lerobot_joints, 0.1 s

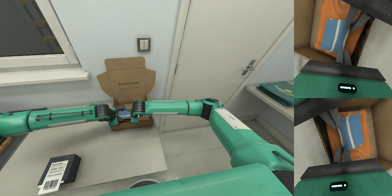R joints 66 23 -86 106 -134 73 -2, 558 32 63, 37 25 -90, 93 -10 35, 8. L joints 80 43 -104 115 53 -56 -2, 560 114 61, 37 -26 -90, -93 -11 -35, 3. Torso joints 630. Base. Camera 137 -12 646, 72 -11 -69, -15 -99 0
{"right_j1.pos": 65.5, "right_j2.pos": 22.7, "right_j3.pos": -86.3, "right_j4.pos": 106.4, "right_j5.pos": -133.7, "right_j6.pos": 73.3, "right_j7.pos": -1.6, "right_grip.pos": 7, "left_j1.pos": 80.0, "left_j2.pos": 42.6, "left_j3.pos": -103.8, "left_j4.pos": 115.0, "left_j5.pos": 53.3, "left_j6.pos": -55.8, "left_j7.pos": -2.2, "left_grip.pos": 3, "t1.pos": 630.1, "forward.pos": 0.0, "left.pos": 0.0, "turn_left.pos": 0.0}

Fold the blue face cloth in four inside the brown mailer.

{"right_j1.pos": 65.0, "right_j2.pos": 22.9, "right_j3.pos": -86.7, "right_j4.pos": 106.9, "right_j5.pos": -134.7, "right_j6.pos": 73.1, "right_j7.pos": -1.2, "right_grip.pos": 7, "left_j1.pos": 79.3, "left_j2.pos": 42.7, "left_j3.pos": -104.0, "left_j4.pos": 115.5, "left_j5.pos": 51.9, "left_j6.pos": -55.8, "left_j7.pos": -1.4, "left_grip.pos": 1, "t1.pos": 630.1, "forward.pos": 0.0, "left.pos": 0.0, "turn_left.pos": 0.0}
